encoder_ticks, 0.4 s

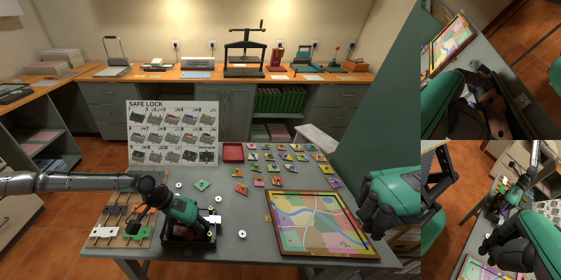R joints 5 58 18 129 107 -102 -49, 296 -260 1082, 0 0 -100, -3 100 0, 0, tips 15 59 118, 24 48 125, 5 40 120, -10 42 60, -21 41 54. L joints 82 54 -114 106 112 -34 -62, 372 114 840, 0 -2 -100, 3 100 -2, 91, tips 15 6 124, 24 -99 126, 6 -100 125, -10 -41 66, -21 -39 59. Torso joints 326. Base. Head 6 34. Camera 110 10 1397, 80 9 -60, 11 -99 -1
2099,2713,2249,3511,3264,888,1490,0,15,59,118,24,48,125,5,40,120,-10,42,60,-21,41,54,2983,2665,753,3249,3317,1658,1347,91,15,6,124,24,-99,126,6,-100,125,-10,-41,66,-21,-39,59,326,0,0,2048,2119,2433

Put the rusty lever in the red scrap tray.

2099,2713,2249,3512,3264,888,1490,0,16,55,120,22,43,123,6,45,123,-10,42,60,-21,41,53,2984,2660,752,3248,3315,1651,1345,83,15,1,124,24,-95,126,6,-95,125,-10,-41,66,-21,-39,59,326,0,0,2048,2119,2433
